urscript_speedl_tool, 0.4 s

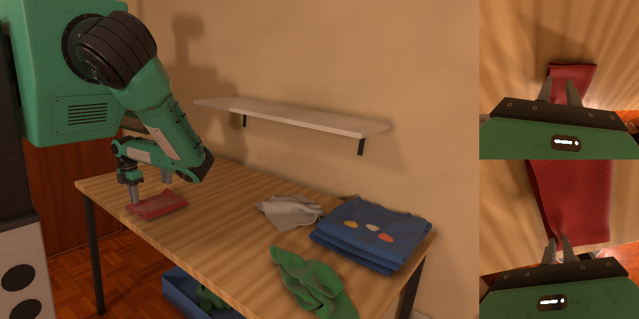R -377 543 1105, 12 99 -4, 71 -12 -69, 14. L -278 506 1212, 5 98 -19, 72 -17 -68, 28. Base. Camera 584, 1 32 95, 100 -4 0

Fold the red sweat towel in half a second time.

speedl(in_tool([0.000, -0.006, -0.027, 0.00, 0.00, 0.00]), a=5) # right
rq_move(222) # right
speedl(in_tool([0.000, 0.000, 0.000, 0.00, 0.00, 0.00]), a=5) # left
rq_move(189) # left
set_base([0.000, 0.000, 0.000])
